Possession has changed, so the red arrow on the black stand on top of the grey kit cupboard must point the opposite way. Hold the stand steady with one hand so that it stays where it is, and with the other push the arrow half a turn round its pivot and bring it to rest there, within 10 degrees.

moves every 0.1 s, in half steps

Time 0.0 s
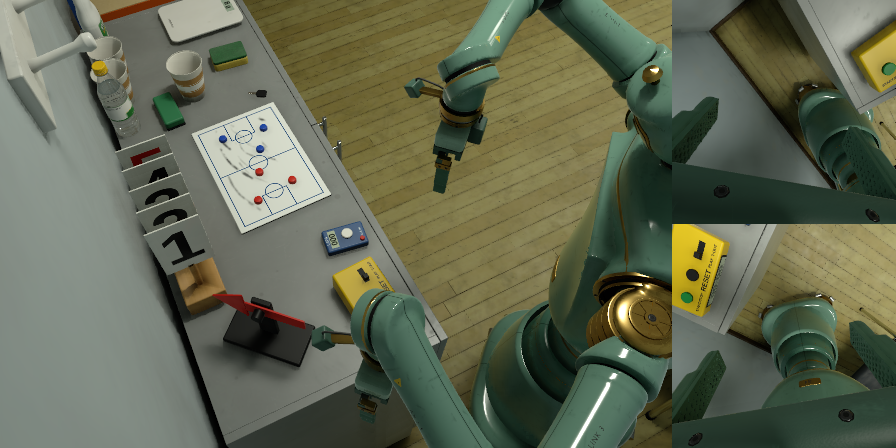C558 R548707417500600499537501593110e588658477 L515718324500600501537499593110e556693271

L502498500500500500460
R494502496502496504500 L494500504504498500460
R482504491502488510500 L482504511510496500460
R467508485504480514500 L472508515516492499460
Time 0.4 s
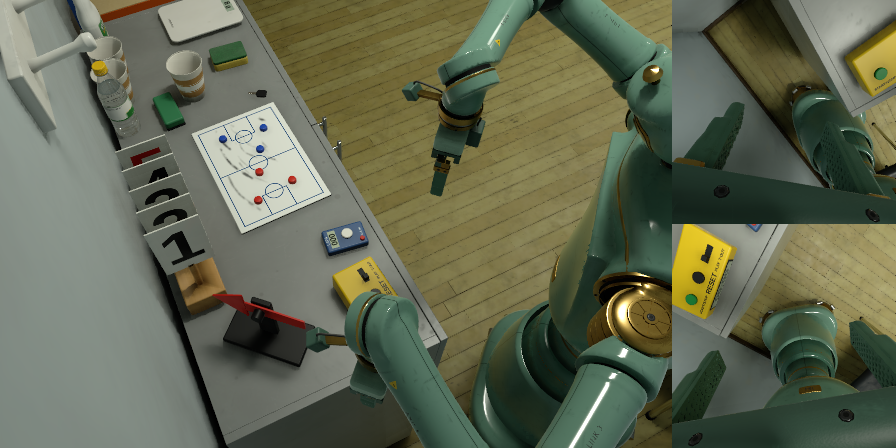C558 R545707416495600500531501595110e587658476 L512718325501600506535495593054e555694271

R455512479507474518500 L465510519522490501460e500506500
R451516478507470520500 L459514521524488501461
R453518476507470522500 L457516519526488501500
R451522478507470522500 L455520522526488501500
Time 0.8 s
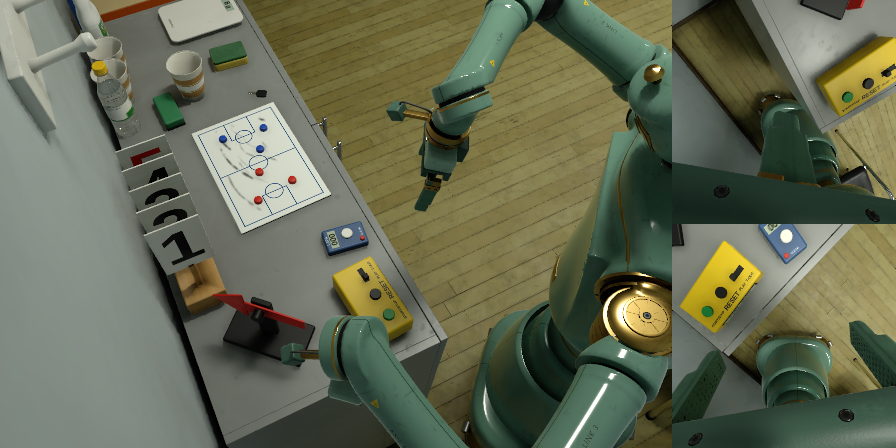C558 R535711411481598503510499599110e584659470 L503722330500597523527477594000e554696272

R449522476507470522500 L453520520524488501500
R447524476507470522500 L451522518524490501500
R449526474507470522500 L451524518526490501500
R449528474507470522500 L451526518526488501500
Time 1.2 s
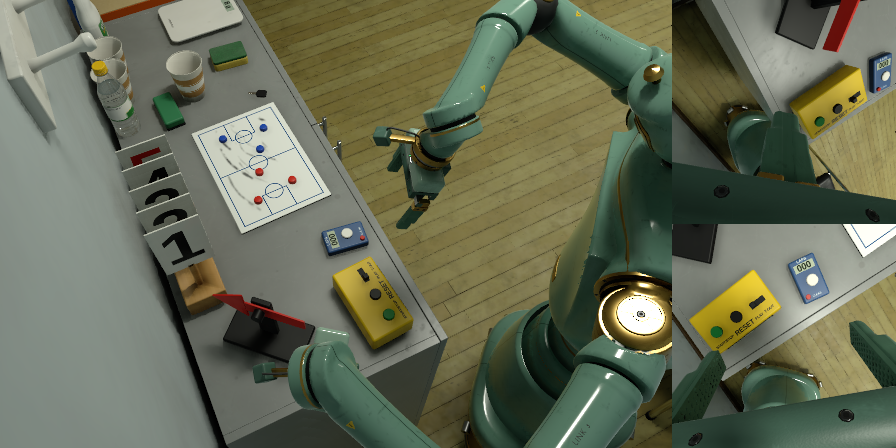C558 R523717405465594502488493599110e581662466 L492727334498591541519461590000e552699274

R449528474507470522500 L453526518524488501500
R449530474507470522500 L451526518524488503500
R449532474507470522500 L451528518526488503500
R451532474505472522500 L453528518526488501500
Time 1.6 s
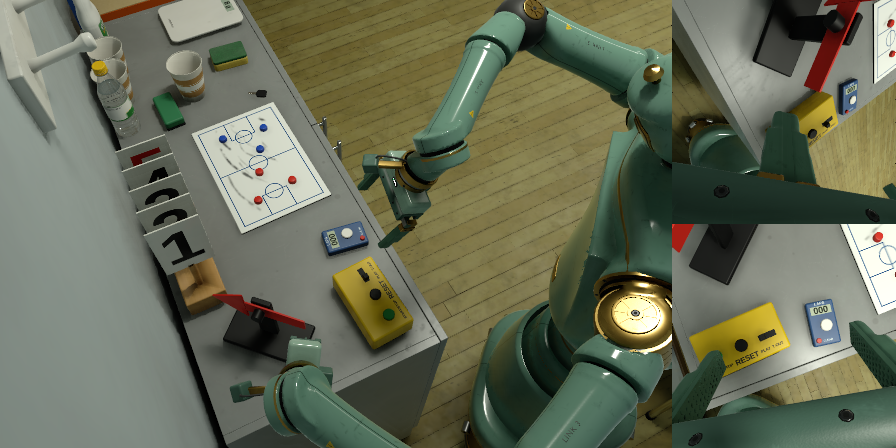C558 R512724400451587498469485594110e577668462 L481734338493583556512445583000e550703276

R451534472505470522500 L453528518526488501500
R451534472507470522500 L453528520524488501500
R453538472507470524500 L453530522524488501500
R453538474507470524500 L455528522526488501500
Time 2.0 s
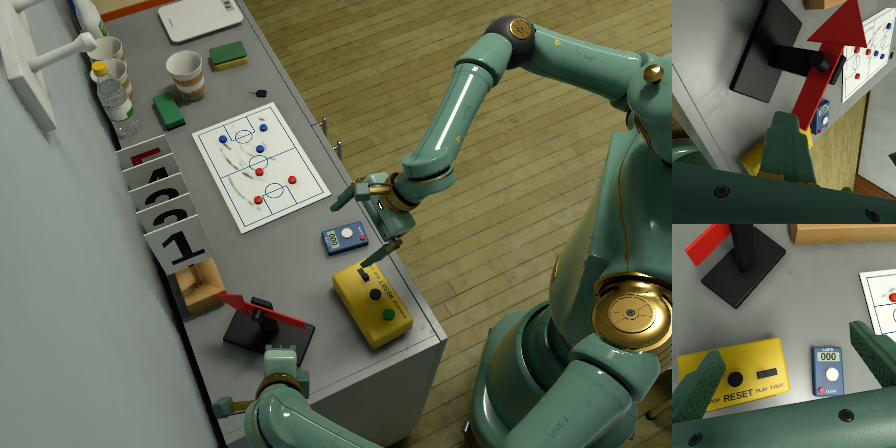C558 R501732394439579490453474584110e574675459 L471740342488571569505431572000e547708280

R455538473507470522500e486552492 L455528522526488501500
R455538471505470522500e486554490 L457526523526488501500
R455538471505470522500e492536486 L459524525524486501500
R457538473507470522500e493528480 L461522525526486501500
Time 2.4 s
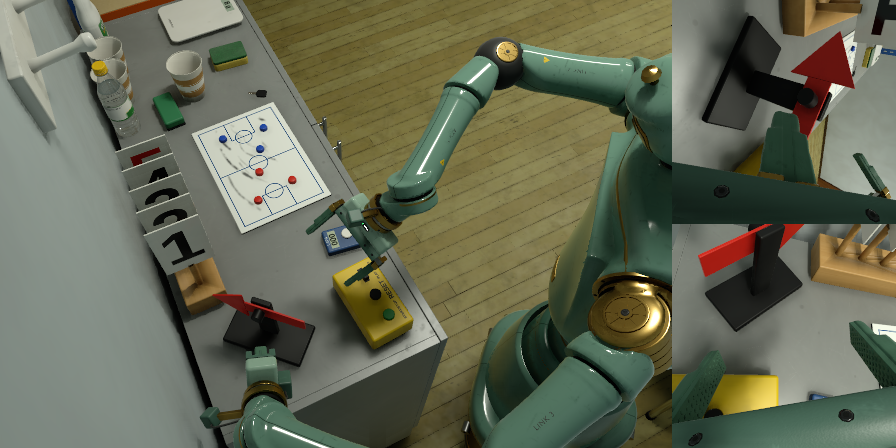C558 R491740388431570480440461571110e571685456 L462746347481557580500419558000e544715285

R461538473507470522500e493526476 L463522527526488501500
R463540473507470522500e493534476 L465520529524488501500
R463540475505470522500e495540478 L467520531524488501500e489542538
R465540475505470522500e495540474 L469516533526488501500e491544542
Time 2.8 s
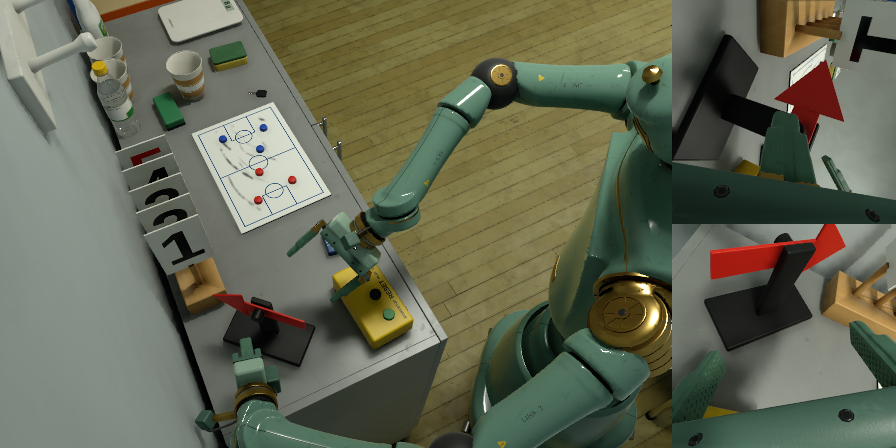C558 R483749382427560467434448554110e570692451 L454751353474542587495409542000e541722293

R467538475507470522500 L473516535524488499500e493542542
R471534477507472520500 L477510535522488499500e495538540
R475532481505476516500e501536466 L483508533520490501500e499536536
R481526485502480514500e501524464 L487504526516492501500e501528530
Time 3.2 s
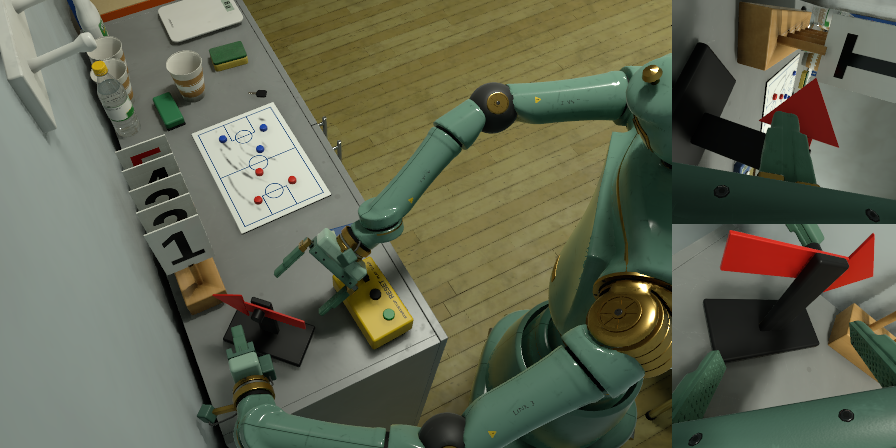C558 R476757378427552456432437538110e570700444 L450753360468527591493404526000e540731302

R486516488502486512500 L493502518512494500500e501520520
R492508494502492508500 L496500512508496500500
R498502498
hold
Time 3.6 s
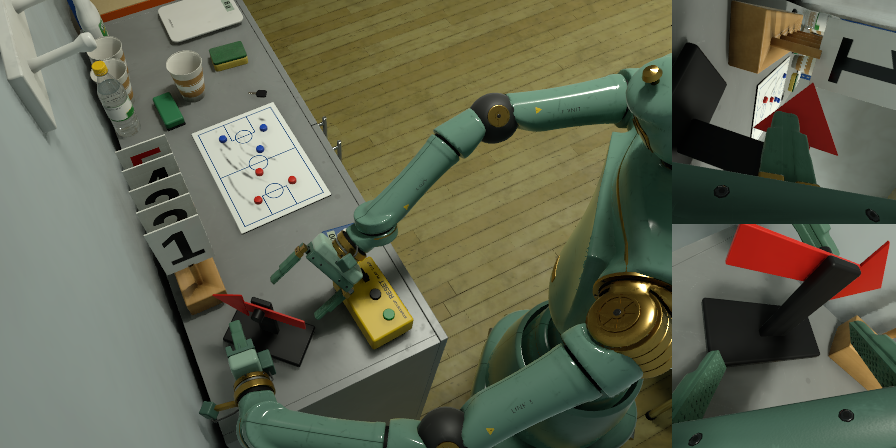C558 R475759377427549452433434534110e570703440 L449753362466523591492403522000e540733305

hold
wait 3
R502498500
L502496500
hold
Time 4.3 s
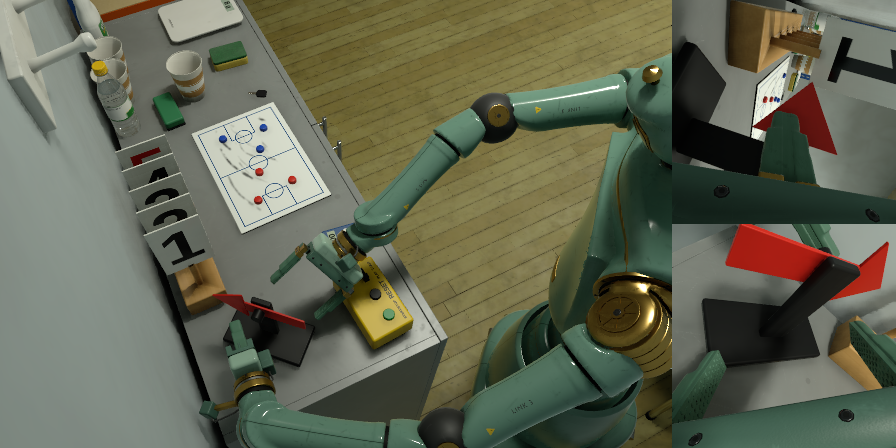C558 R475758377427549452433434534110e570703440 L449753362466523591492403522000e540733305

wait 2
R502496500
Re496496504 Le502508496
Re494498508 L502496500e502514490
Re492504514 Le499518484
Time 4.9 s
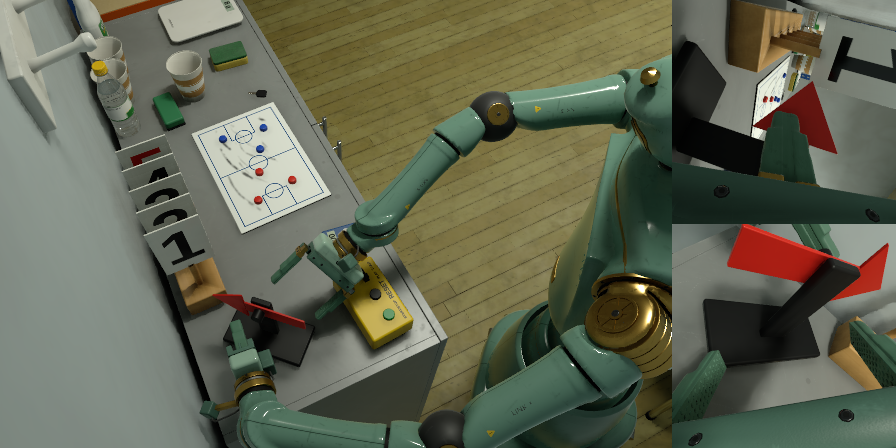C558 R475758376427549452433434534110e569703441 L449753362466523591492403522000e540735304

Re491504518 L500496500e499520482
Re489506520 Le499526480
R500496500e489506520 L502496500e497528478
Re487506520 Le497528478
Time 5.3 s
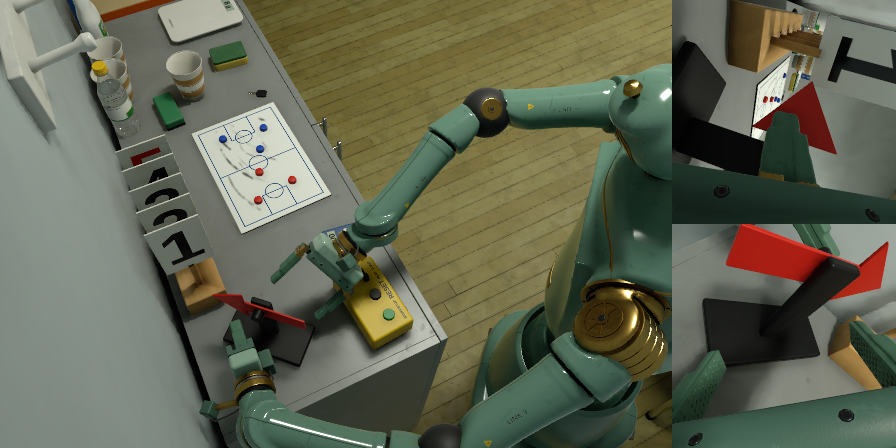C558 R475758377427549453433434534110e567704445 L449753362465524591492403522000e540740299

Re487506520 Le495530478
Re487508518 L502496502e495530480
R500498502e489506518 Le493528482
Re488506514 Le493526482
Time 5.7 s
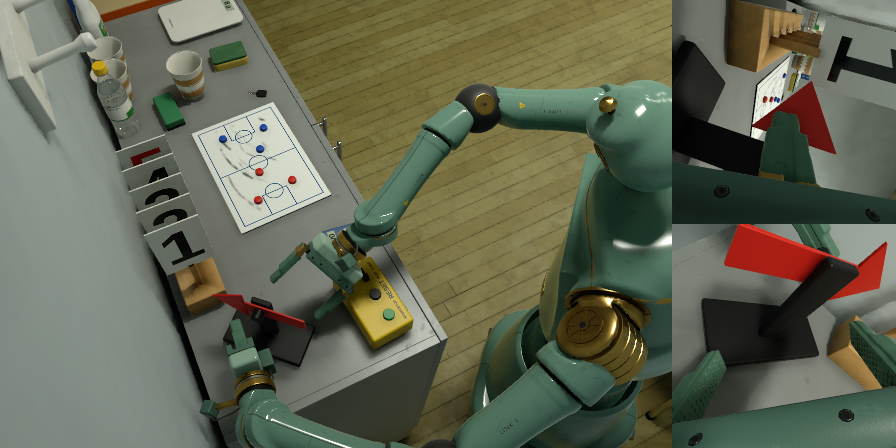C558 R475758377427549452433434534110e564706449 L449753362465523591491403522000e538746295

Re488508514 L502498500e493528482
R500500500e490508512 L502500500e491528484
Re490506510 Le492524486
Re492506508 L502498500e494518490
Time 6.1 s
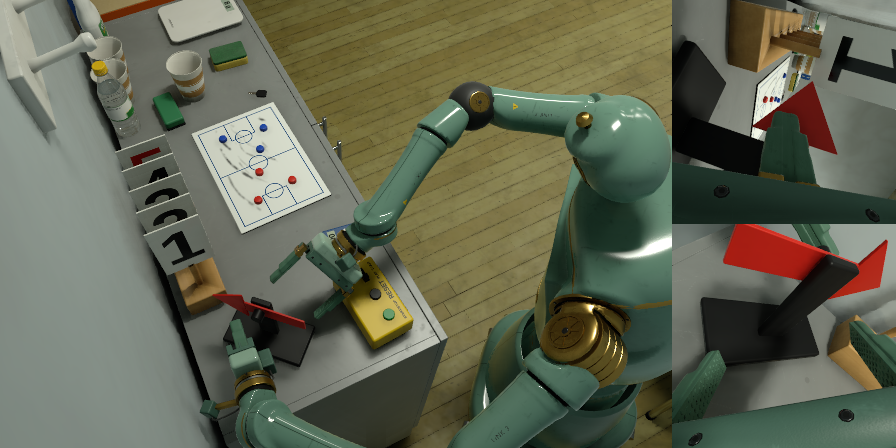C558 R475758377427549452433434534110e562707452 L449753362465523591492403522000e537752291

Re494506506 Le494516492
R500500500 L502498500
Re496504502 L500502502e496510498
Le498508498
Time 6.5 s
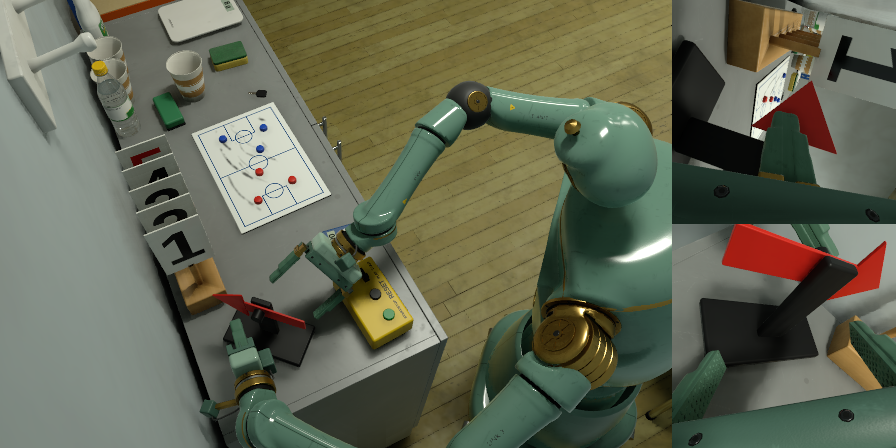C558 R475758376427549452433434534110e561708453 L449753362465523591492403521000e536754290

L502502500
hold
hold
hold
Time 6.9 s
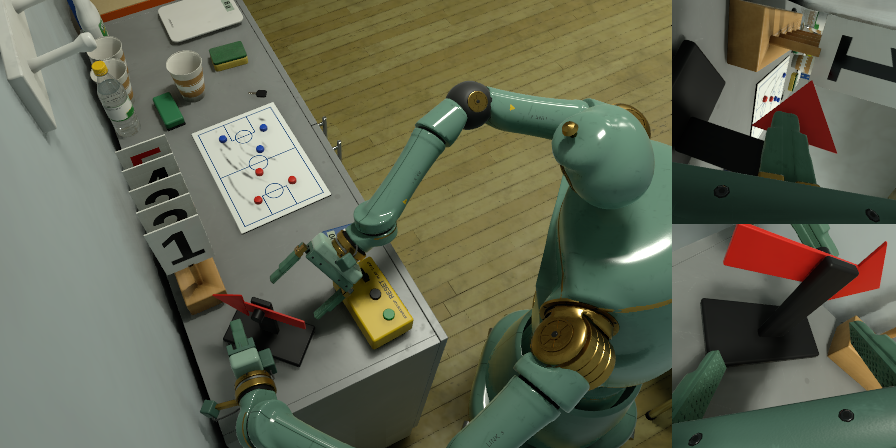C558 R475758376427549452433434534110e561708453 L449753362465523591492403521000e536755290

hold
R486506492
R457518479500500502500
R451526476500498504500
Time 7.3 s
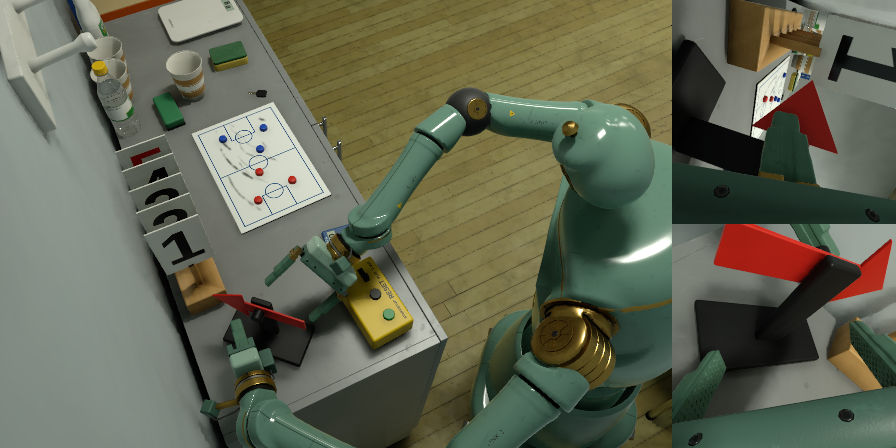C558 R471760375427549452434434534110e560711448 L449753362465523591492403521000e536755290

R467528483
R486522492
R496514496
R500508500
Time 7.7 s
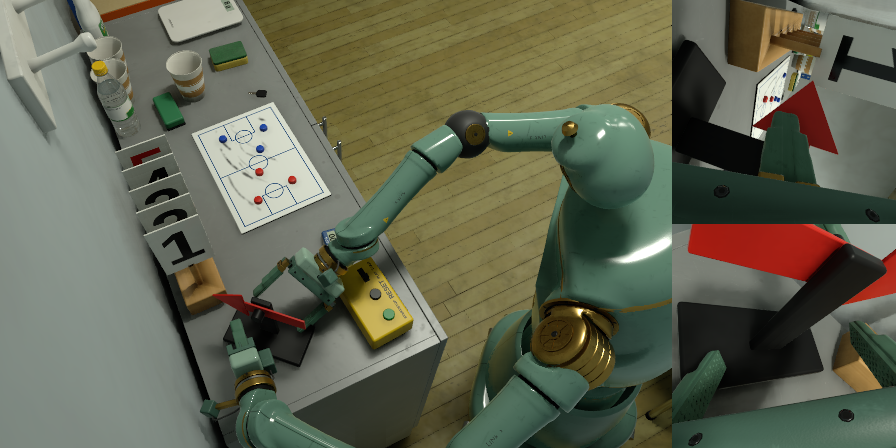C558 R466765372427548452434433534110e560716441 L449753362466523591492403521000e536755290

R502506500
R502508500
hold
hold
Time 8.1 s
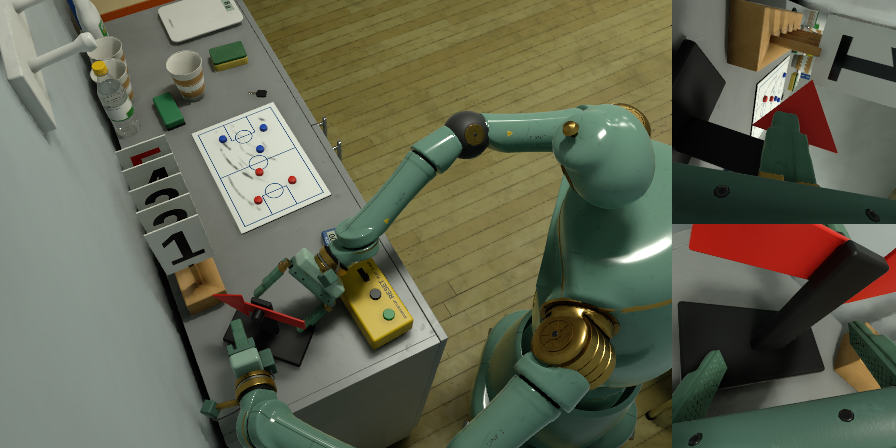C558 R466766372426547451434433534109e560717442 L449753362465523591492403521000e536755290

hold
hold
L472506503502500500500
L448516510504498502500
R500508500 L453536538
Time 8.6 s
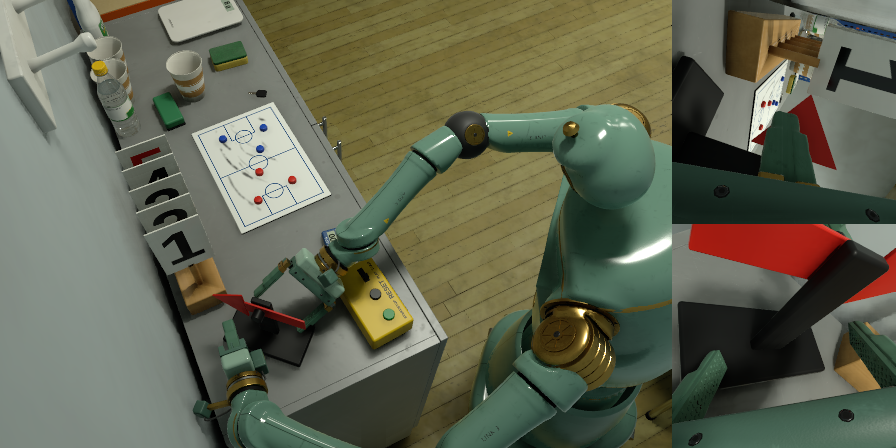C558 R466766372427547451434433534109e560717442 L444755363465521591492402520000e532756295

L474550559
L496540566
L512522558
L509502536
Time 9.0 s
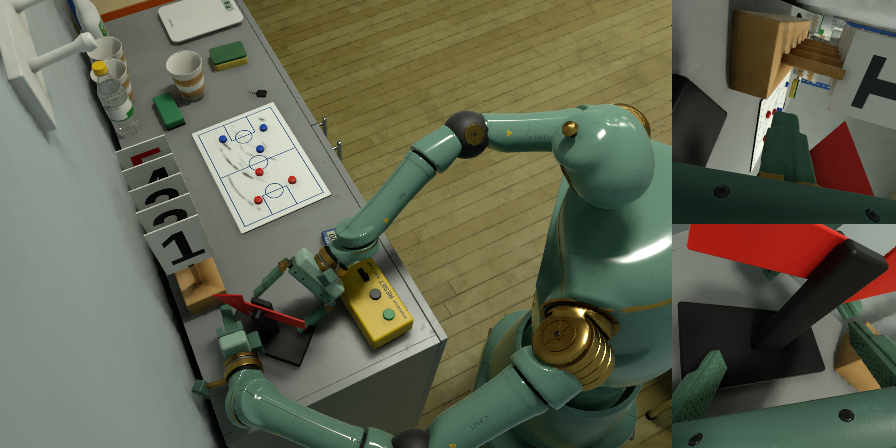C558 R466766372427547451434433535109e560717442 L442763376465521591492402520000e530761303

L497492516
L490480508498502504500
L488472506494504508500
L488464504489508516500
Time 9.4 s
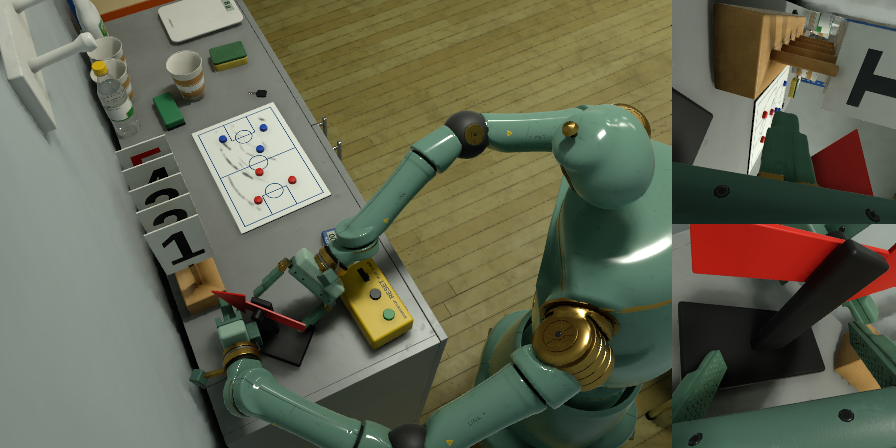C558 R466766372427547451434433534109e560717442 L440759379465522591496402521000e527759306

L490456502485510525500
L496452500483512529500
L500452500481514529500
L506454498483514529500
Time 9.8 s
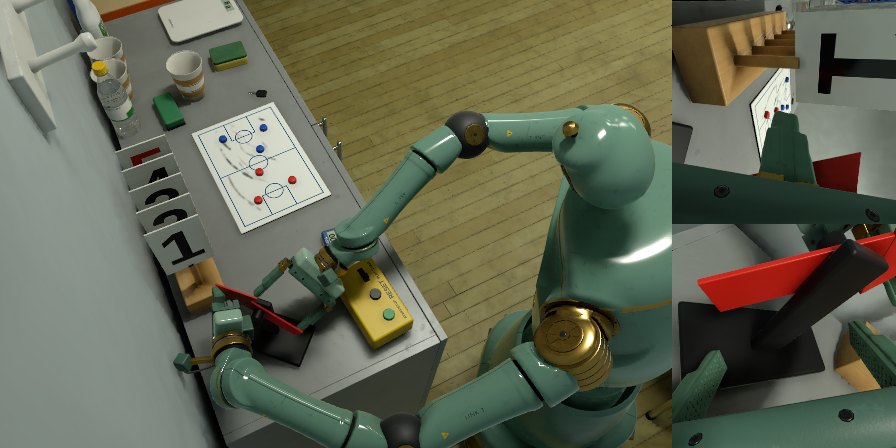C558 R466766372427547451434433534109e560717442 L439749379469527591517407533000e524752308

L512454496483514529500
L518456493483514529500
L522456491485514531500
L528462489485514531500
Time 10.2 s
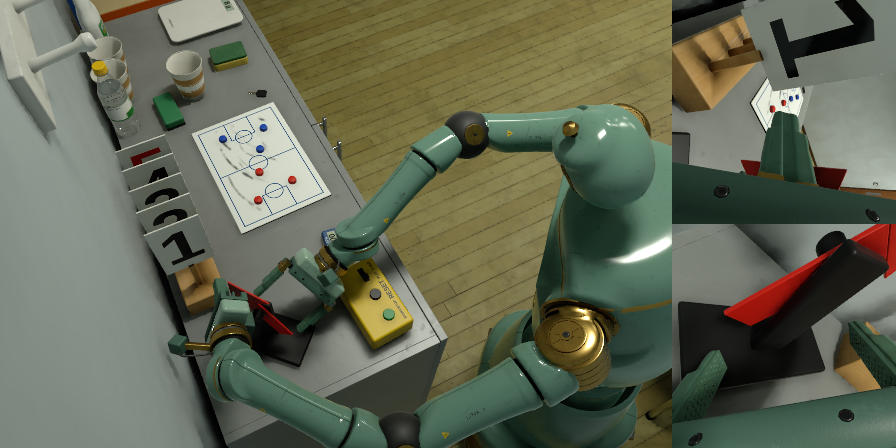C558 R466766372427547451434433534109e560717442 L443740378472531591541418540000e523748307

L532464489483516529500
L536468489485518529500
L538474487485518529500
L542480485485516529500
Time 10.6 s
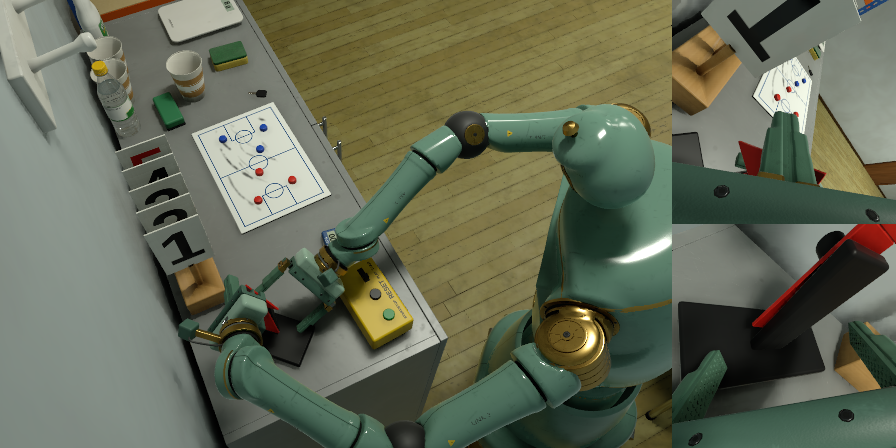C558 R466766372427547451434433534109e560717442 L450733375475536590563435543000e525746302

L546484484485518529500
L548492484485518529500
L546496484487518526500
L548504484487520526500
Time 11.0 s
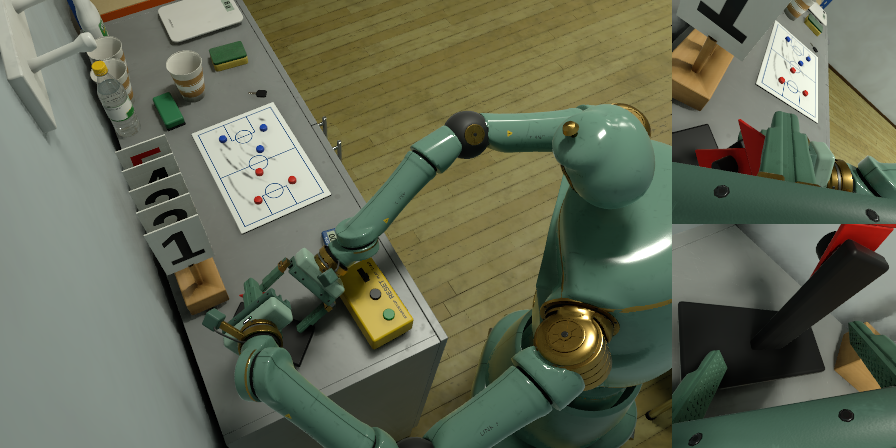C558 R466766372427547451434433534109e560717442 L460731372478540589580455540000e528746296

L548508484487520528500
L546516484487520528500e527502467
L544522485487522528500
L540526485487522526500
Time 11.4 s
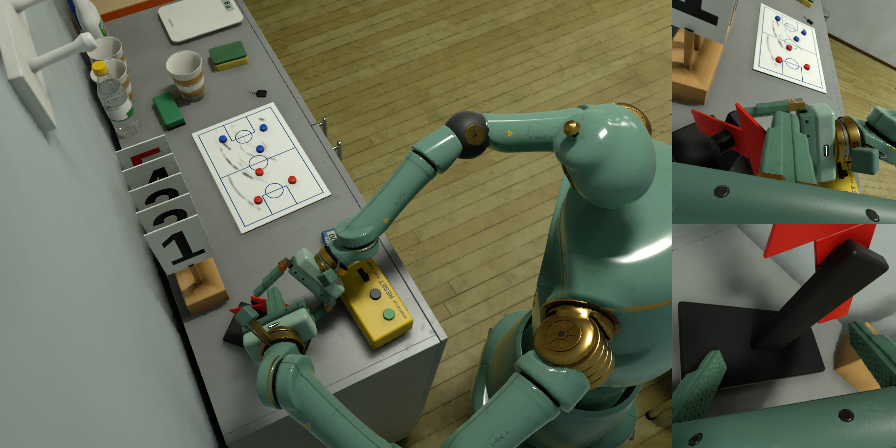C558 R466766372426547451434433534109e560717442 L470733368482544588593478531000e534747289

L536530487489518524500
L528530489493512516500
L522526493494508508500
L514522496
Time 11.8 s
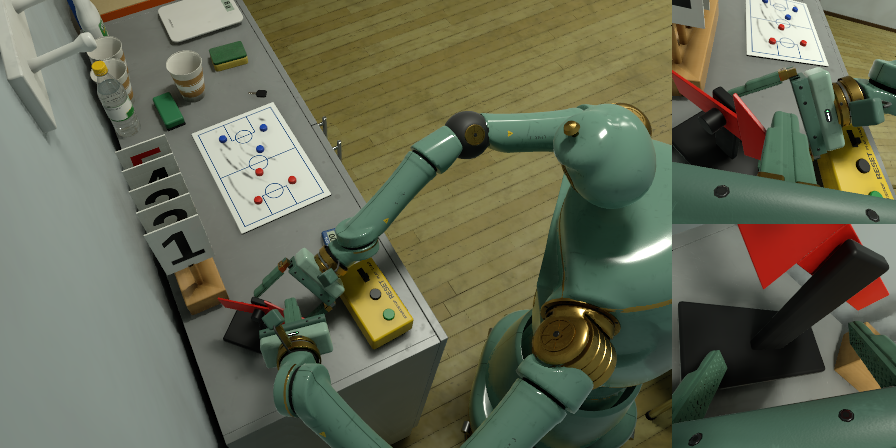C558 R466766372427547451434433534109e560717442 L477739366484547587597492522000e539748284

R500506500 L510516496
L506512498
L504508498
hold
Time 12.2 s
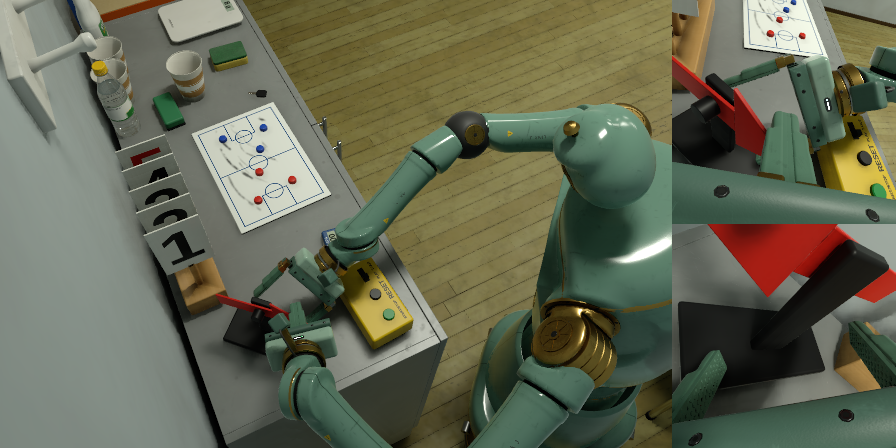C558 R466766372427547451434433534109e560717442 L478742365484548586597492522000e541749282

L500500500
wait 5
L498500500
hold
hold
R502498500 L500492496
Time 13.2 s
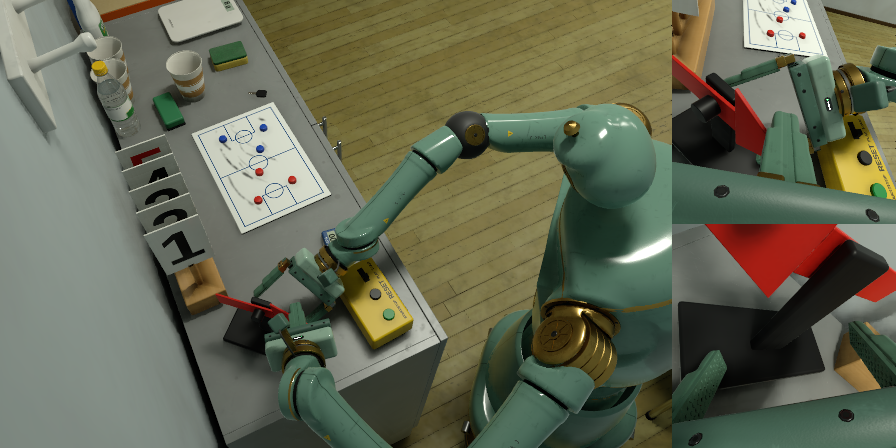C558 R466766372427547451434433534109e560717442 L478742365484548586597492522000e541749282

R506486500 L502480490
R518468503 L503462478
R532454507 L505450466
R550446512 L506440450
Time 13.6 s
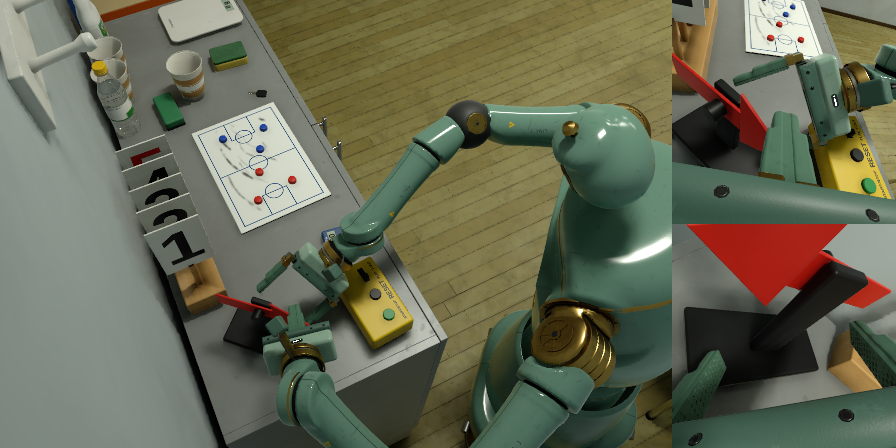C558 R469760373426548452434433534110e561711446 L478735361484548586597492522000e541745281

R566440514 L504434434500500500540
R575436516500500500500 L503436422500500500540
R577440515e528434545 L503444416500500500540e508480490
R564452512e529440531 L502458426500500500540e514474486
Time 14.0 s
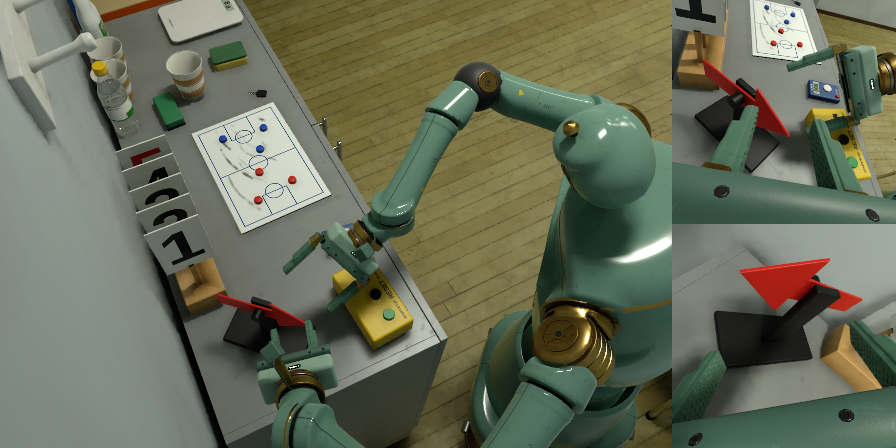C558 R485747376426547452435432534110e565698458 L479722345484548586597492522046e543738277

R548462508e525454521 L500470442500500500540e512474488
R526476505e512478512 L501484466500500500535
Re506490504
L500502500
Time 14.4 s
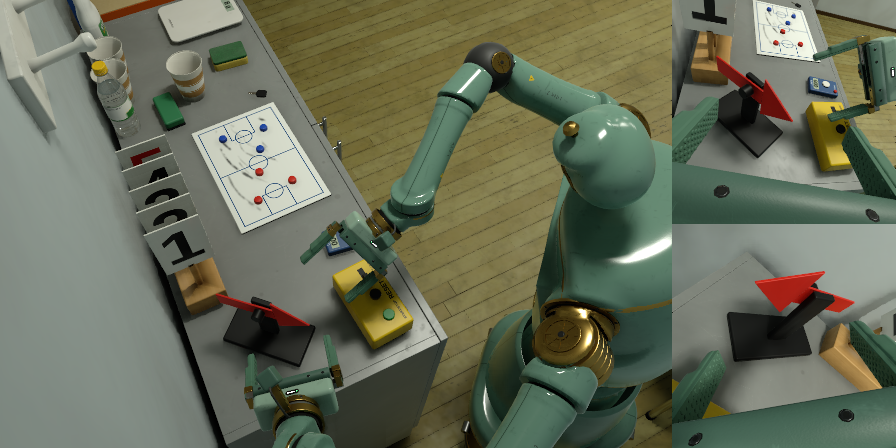C558 R491742377426547452434432534110e568692461 L479718336484547587597492522110e545735276

hold
L502498500
hold
hold
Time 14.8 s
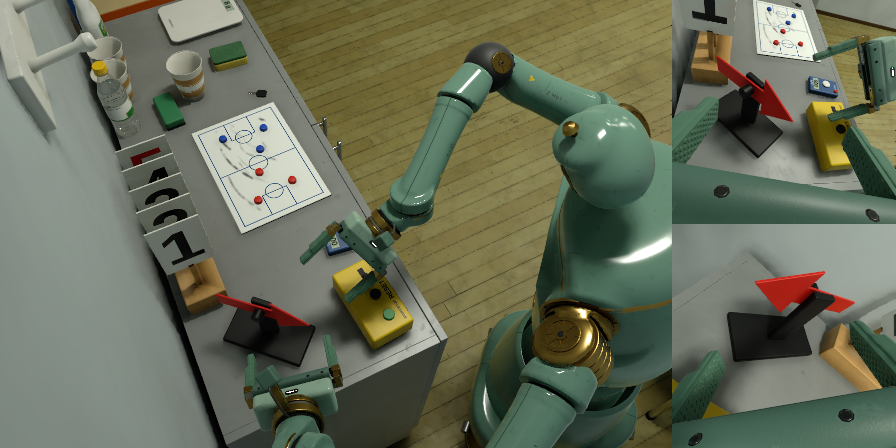C558 R491742377426548452434432533110e568692461 L479718337484548587597492522110e545735276

hold
hold
hold
hold
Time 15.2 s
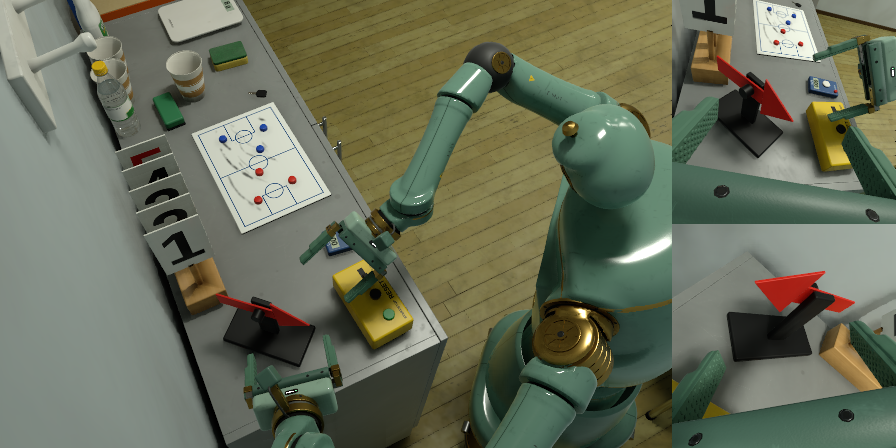C558 R491742377426548452434432533110e568692461 L478718337484548587597492522110e545735276

hold
hold
hold
hold
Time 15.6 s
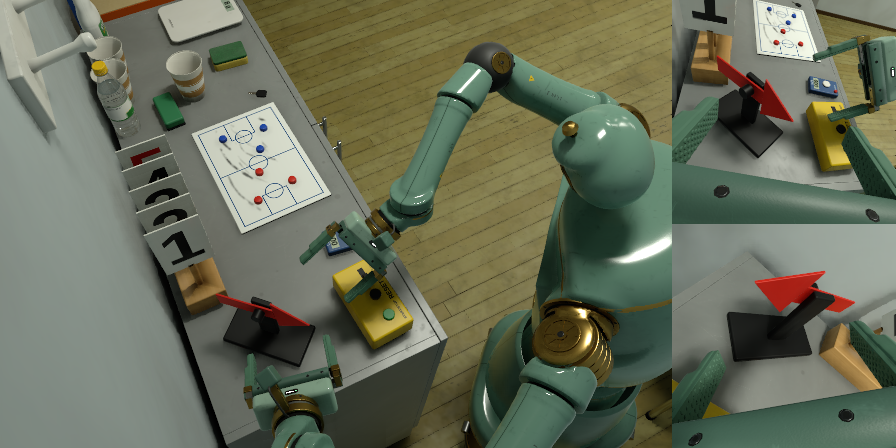C558 R491742377426548452434432533110e568692461 L478718337484548587597492522110e545735276

done
